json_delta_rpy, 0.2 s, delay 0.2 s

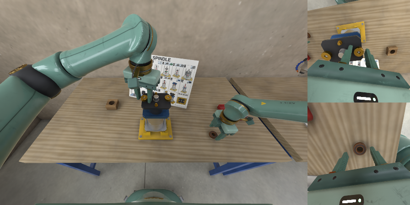R 413 -326 35, 0 0 -100, -100 -2 0, 66. L 450 38 254, 0 0 -100, 36 93 0, 38. Base. Head 0 48. Camera 164 0 545, 67 0 -74, 0 -100 0

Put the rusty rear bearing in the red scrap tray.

{"right": {"position": {"x": -0.2, "y": 0.0, "z": -3.8}, "rotation": {"roll": 0.0, "pitch": 0.1, "yaw": 0.0}, "grip": 0.24}, "left": {"position": {"x": 0.1, "y": -9.5, "z": 3.6}, "rotation": {"roll": 0.0, "pitch": 0.0, "yaw": 12.0}}}
